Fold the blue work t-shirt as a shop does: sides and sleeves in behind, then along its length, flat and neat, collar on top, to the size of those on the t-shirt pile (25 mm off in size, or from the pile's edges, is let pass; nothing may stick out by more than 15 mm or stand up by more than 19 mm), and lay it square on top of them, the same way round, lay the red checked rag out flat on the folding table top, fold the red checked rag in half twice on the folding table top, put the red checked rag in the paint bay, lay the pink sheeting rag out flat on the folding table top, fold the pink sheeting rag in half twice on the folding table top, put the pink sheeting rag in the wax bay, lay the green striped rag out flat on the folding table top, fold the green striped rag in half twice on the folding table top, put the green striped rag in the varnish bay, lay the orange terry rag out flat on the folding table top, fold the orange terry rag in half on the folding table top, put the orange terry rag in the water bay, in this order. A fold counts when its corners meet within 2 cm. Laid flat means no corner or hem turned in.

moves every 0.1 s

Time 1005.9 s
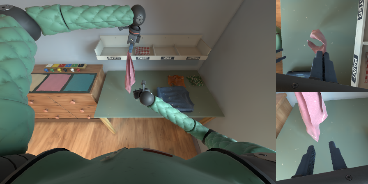C553 R499642370475560576595501530030e618659280 L486583411476597510518495598002e383525356 E500552

hold
hold
hold
hold
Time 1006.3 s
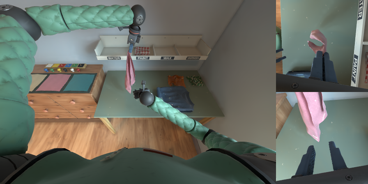C553 R499642370475560576595501530030e618659280 L486583411476597510518495598002e383525356 E500552

hold
hold
hold
hold
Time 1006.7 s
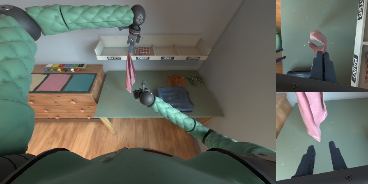C553 R499642370475560576595501530030e618659280 L486583411476597510518495598002e383525356 E500552

hold
hold
hold
hold
R499499504501500500500
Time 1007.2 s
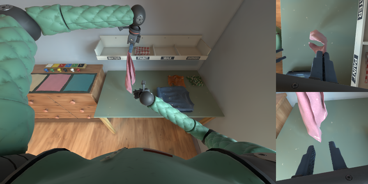C553 R499642370475560576595501530030e618659280 L486583411476597510518495598002e383525356 E500552

R499500510501501500503
R499502517502502501500
R498503522502502501497
R498504524502502500500e493498512
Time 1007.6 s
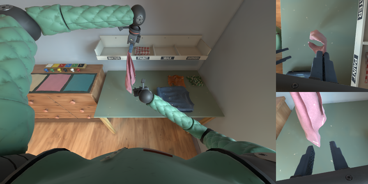C553 R498643378476558578596502528033e616659282 L486583411476597510518495598002e383525356 E500552

R498503524503502500493e492498513
R498503524503502501500e491499512
R498503524502503501500e490499512
R498503524502503501500
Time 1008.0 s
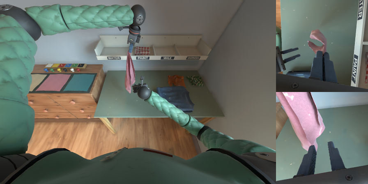C553 R498645389479555581597501525026e613659286 L486583411476597510518495598002e383525356 E500552

R497503524503502501497
R498503524503502500500
R498503523502502500500
R498502518502502501500
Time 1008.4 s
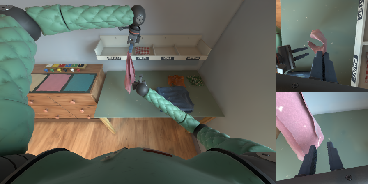C553 R497647400481552583598501521023e608659290 L486583411476597510518495598002e383525356 E500552

R499501512
R500500506
hold
hold
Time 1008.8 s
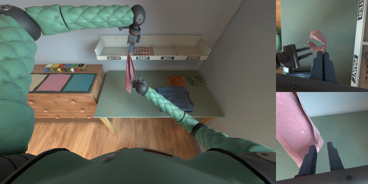C553 R496648404482551584598502520023e607659290 L486583411476597510518495598002e383525356 E500552

hold
hold
hold
hold
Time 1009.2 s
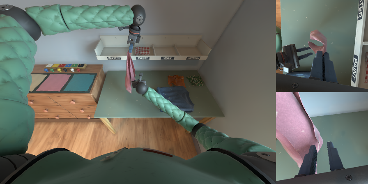C553 R496648404481551584598502520023e607659290 L486583411476597510518495598002e383525356 E500552

hold
hold
R499501504e498497508
R497504508e496497510
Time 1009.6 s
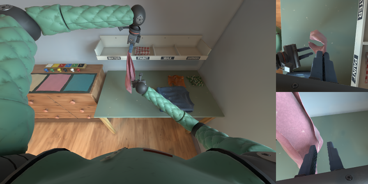C553 R496649405482551584598502520023e607659291 L486583411476597510518495598002e383525356 E500552

R497505510
R497505510
R498505510
R498505509
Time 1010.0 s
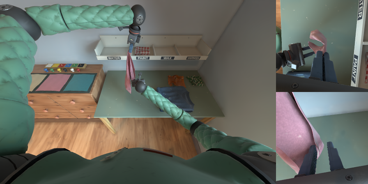C553 R495652410482551584598502520023e605659293 L486583411476597510518495598002e383525355 E500552

R497504509
R497504508
R498502504
R500500501
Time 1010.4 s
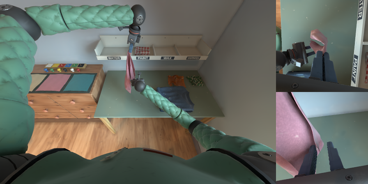C553 R494654413482551584598502520023e603659295 L486583411476597510518495598002e383525355 E500552

hold
hold
hold
hold
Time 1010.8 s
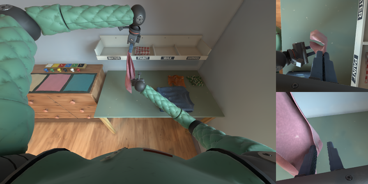C553 R494654413482551584598502520023e603659295 L486583411476597510518495598002e383525356 E500552

hold
hold
hold
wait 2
R499498501500500500497
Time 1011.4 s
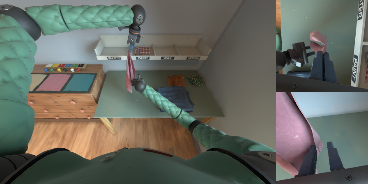C553 R494654413482551584598502520023e603659295 L486583411476597510518495598002e383525356 E500552

R499498504500500500491
R499498504
R499498503
hold
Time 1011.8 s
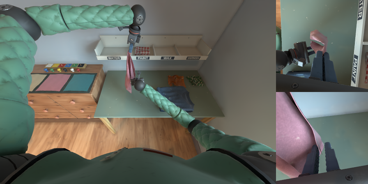C553 R493654415482551584598502520014e602658296 L486583411476597510518495598002e383525355 E500552

R500498500
R500498499500500500495
hold
R500498499501500500493
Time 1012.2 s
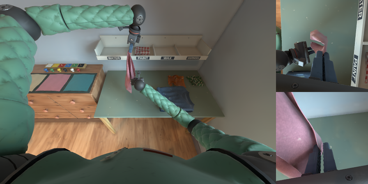C553 R493653415482551584598502520008e602658296 L486583411476597510518495598002e383525355 E500552

hold
R501499499
hold
R500499499
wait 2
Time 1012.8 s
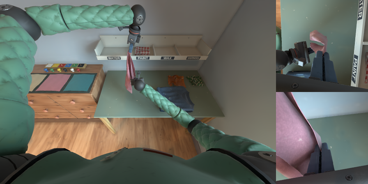C553 R493653415482550584598502520002e601658296 L486583411476597510518495598002e383525355 E500552

hold
R503498498499498499500 L500498499500503500500
R505497497499496498500 L499498499499507500500
R507496496499494498500 L499498499498512500500
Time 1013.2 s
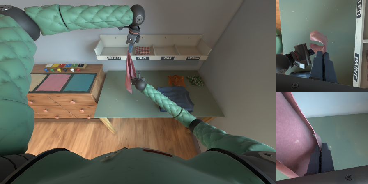C553 R494653415479551583597500524002e604657297 L486583411477597510525496597002e383525355 E500552

R508496495498493498500e520486509 L499499499498515500500
R510496496498492497500 L498498499498516500500
R509496497498492497500 L498498499497516500500
R510495498498491497500 L497498499497517499500e497503499
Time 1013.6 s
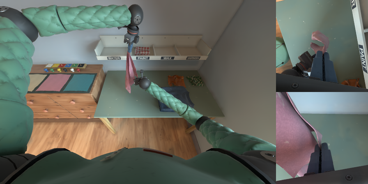C553 R498652414472555579593497535002e613652299 L485583411480597512548499588002e380526354 E500552

R510494497498491496500 L496499500498517499500
R511493497498491495500 L496499500499517500500
R511494498498492495500 L496499499499517500500
R511495499498492495500 L496499500498517499500
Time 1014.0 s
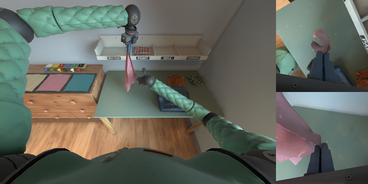C553 R503650413467559573588491547002e623644302 L483583412484598514569501572002e377526352 E500552

R512494499498492494500 L495499501498517499500
R512493499498492493500 L495499500499516500500
R511493499498492494500 L495499500499516500500e495504498
R512492498498492494500 L494500501499517499500e496503498
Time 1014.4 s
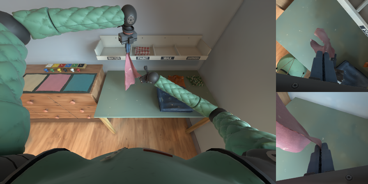C553 R508648413464564567581485557002e631635306 L481584413488598516585502552002e373528350 E500552

R511492498498492494500 L493500501499517499500
R510492499499492494500 L493500500499517500500
R508492499498492494500 L493500500499517500500
R509491499498492493500 L492501500499517500500
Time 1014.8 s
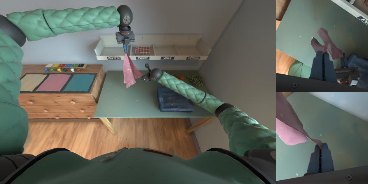C553 R512645413463570561571479567002e637627310 L478584413493598516596502528002e368529348 E500552

R508490499498492493500 L491501500499516499500
R508489500497492493500 L491501501499517499500
R507488501497493493500 L490501502500517500500
R506488500497493493500 L489502502500516500500e495504497
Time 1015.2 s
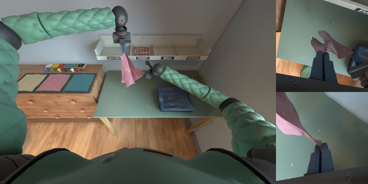C553 R516641413464576554561475575002e641618314 L474586414498599516600502503002e364531345 E500552

R506488500497493493500 L489503502499516500500
R507487501497493493500 L489502502499517500500
R507486502497493492500e499479516 L489503502500517500500
R506486502497493492500 L488504502500517500500
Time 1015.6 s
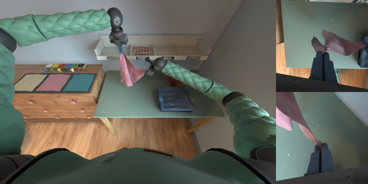C553 R519636414467582547549472582002e643610319 L469588416502599516597502478002e359533342 E500552

R504487502498493493500 L487505502500517500500
R503488502498493493500 L487505502500517499500
R502487501497493492500 L488505502500516500500
R501487501496493492500 L488506503500516500500
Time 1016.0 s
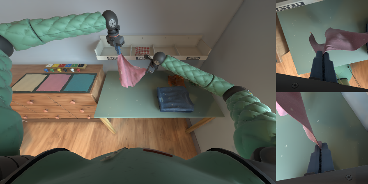C553 R520631415472587541537471588002e642603325 L463591417506599514588501453002e355536339 E500552

R501488502496494493500 L487507503500517500500
R500489503496495493500 L487508503501517500500e497508498
R499487503496494493500 L487510502501517500500e496507497
R498486503496494493500 L486511502501517500500
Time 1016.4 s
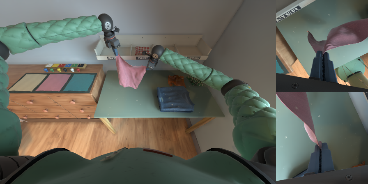C553 R520626417478592533526473593002e639597331 L457595419510599513574502432002e351538336 E500552

R498488503496495493500 L486512503501516500500
R498487504496495493500 L486513503501517501500
R498488504496494493500 L487512502501517501500
R499489503496494493500 L488512502501516500500
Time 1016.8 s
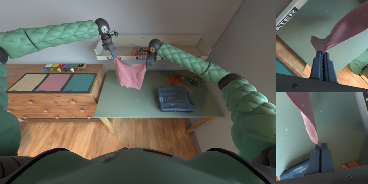C553 R519621419486596525515477596002e634591337 L451601421512599511554503416002e348542333 E500552

R499490504496495493500 L489513501501516500500
R498491503496495495500 L490512501501517501500e501508502
R498491503495496497500 L491511501501517502500e503506503
R497492502495497498500 L492513500502517502500e503508503
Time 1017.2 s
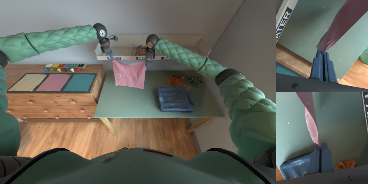C553 R518618421491598518507483598002e629587342 L447608422513599509531505405002e346545331 E500552

R497493502495497498500 L493514500502517502500
R497493502495497498500 L493514501502516502500
R497494502495497498500 L494514502502516502500
R497495501496498499500 L495510501502513501500
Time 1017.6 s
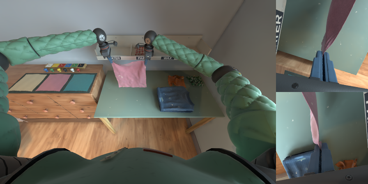C553 R516616422493599510503490599002e625584346 L443615423513599509507508401002e345548330 E500552

R499496501498498499500 L497506499501509501500
L499502498
L501499499500502500500
hold
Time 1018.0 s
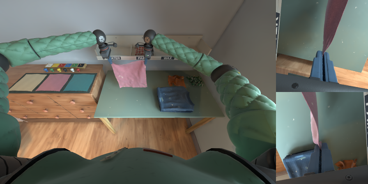C553 R516616423494599509501491600002e623583347 L442616423513599508500509400002e344549329 E500552

hold
hold
hold
hold
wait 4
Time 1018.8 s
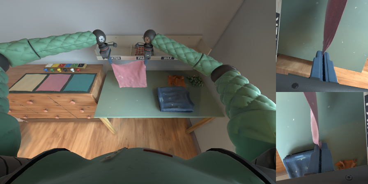C553 R515616423494599509501491600002e623583347 L442616423513599508500509400002e344549329 E500552

hold
hold
hold
R501499499499500498500 L501499499500500502500
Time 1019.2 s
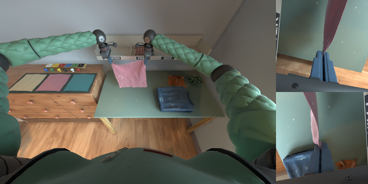C553 R516616423494599509501491600002e623583347 L442616423513599508500508400002e344549329 E500552

R502500500499500495500 L501500499500500503500
R502500500500501492500 L501500499500499504500
R502501500500501491500 L500500500500499506500
R502501500500501490500 L499500500501500507500
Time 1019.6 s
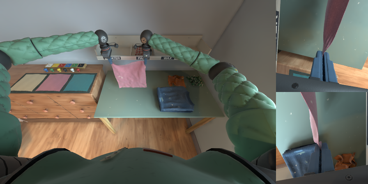C553 R516617423506600508501492600002e620581350 L442617424506599509500509400002e346548331 E500552

R503501501500501489500e482489512 L500500500500500506500
R502500500500501489500e483480513 L500500500500499506500e514497514
R502499501501501489500e483474514 L500500500500499507500
R502499500500501489500e484471513 L500499501500500507500
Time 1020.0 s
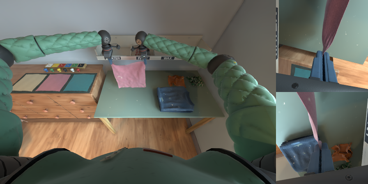C553 R516618424523597508502491600002e615572354 L442618424496600508500508400002e349546334 E500552

R502500499500501490500e482472513 L500500501500500506500
R502499500500501490500e481473512 L500500501500499506500
R503500501500500490500e478476512 L501500500501499506500
R502499500500500492500e480479510 L501499500501500505500
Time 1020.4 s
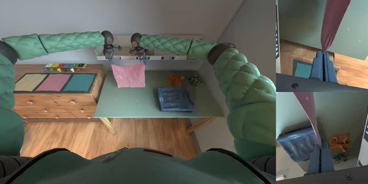C553 R517619425538592508501491600002e610559358 L441619425488599509500509400002e353544337 E500552

R501498500500501494500e482484508 L501499499500500504500
hold
hold
hold
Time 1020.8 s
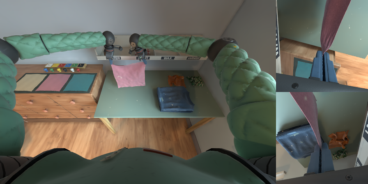C553 R517619425541591507502491600002e607554360 L441619425485599509500509400002e354544338 E500552

hold
L501498499
hold
hold
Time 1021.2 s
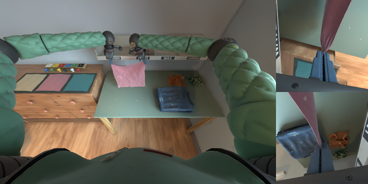C553 R517619425541591507502491600002e607554360 L441619425485599509500509400002e354544338 E500552

hold
hold
hold
hold
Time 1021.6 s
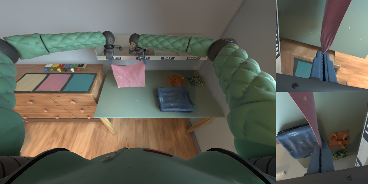C553 R517619425541591507502491600002e607555360 L441619425485599509500509400002e354544338 E500552

hold
hold
hold
hold
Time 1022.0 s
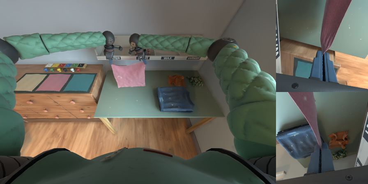C553 R517619425541591507502491600002e607555360 L441619425485599509500509400002e354544338 E500552

hold
hold
hold
hold
hold
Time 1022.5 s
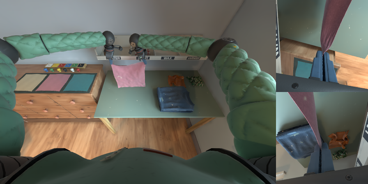C553 R517619425541591507502491600002e607555360 L441619425485599509500509400002e354544338 E500552

hold
hold
hold
hold
R502502501 L501501501500500499500
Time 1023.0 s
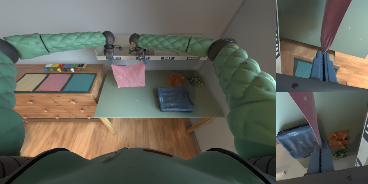C553 R517619425541591507502491600002e607555360 L441619425485599509500509400002e354544338 E500552

R502506504 L500505504500501497500
R501511506499500500500 L499509507499501495500
R501514507 L498512508499500493500
R501516506 L499513506500500492500
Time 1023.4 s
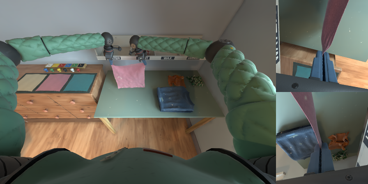C553 R517624428541591506502492600002e605557360 L440623428492599507500507400002e353547337 E500552

R502515503 L500512502500501493500
R502514498501499500500 L501512498501501494500
R502512494503499500500 L501512495504500495500
R502511491504500500500 L501511492505501496500e496510496
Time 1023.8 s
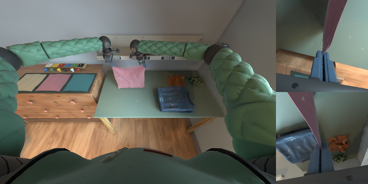C553 R517631428541591508501490600002e605561360 L440629428502600510500510400002e350552334 E500552

R501512488504501500500e497508500 L501512488504501496500
R500513486504500500500 L500513486504500496500
R500512486505500500500 L501513485504500496500
R500514485505500501500 L501513485505501497500
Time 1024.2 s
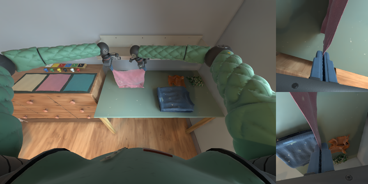C553 R517636423541590514501484599002e608563359 L440635423508598516500516401002e345555329 E500552

R501513485506500501500 L502513484506501498500
R502513483506500500500 L502512482507500499500
R501513480506500500500 L501512480507500500500
R501514478507500500500 L501513478507500500500
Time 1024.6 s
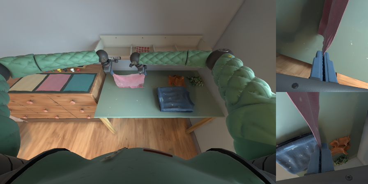C553 R517643416541588523502475597002e611567357 L440642416510596525500525403002e340559323 E500552

R501514478507500500500 L501513477507500500500
R501513477507500500500 L501513476507500500500
R501514477507500500500e500509498 L501513477507500500500
R501515476507500500500 L501514476507500500500
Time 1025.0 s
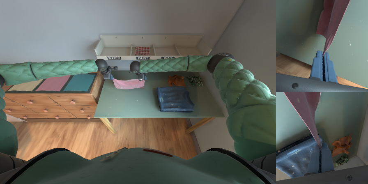C553 R517650407541585532502464593002e614571355 L440648406510593536500536407002e335563317 E500552

R501515477507500500500 L501515477507500500500
R501516476507500500500 L501515477507500500500e497510493
R501515476507500500500 L502515478507500500500
R501515477506500500500 L502515478507500501500
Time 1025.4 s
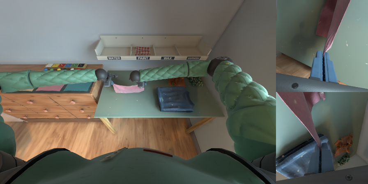C553 R517657397541581541501454589002e616576354 L441655397510589545501545411002e331567312 E500552

R501516478506500500500 L501516478507500501500
R501517477507500500500 L501516479507500500500
R501516478507500500500 L501516479506500500500
R500517478507500500500e493513499 L500517478507500500500
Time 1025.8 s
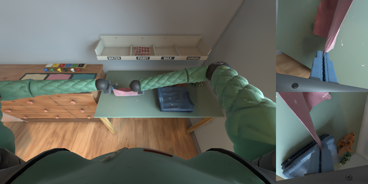C553 R517665387541577549501446584002e616582352 L441663388510584554500554416002e329574306 E500552

R500518478506500500500 L501518477507500500500
R500517477506500500500 L502518477507500500500
R501515479507500500500 L503516478507500500500
R502517479507500500500 L502517478507500500500
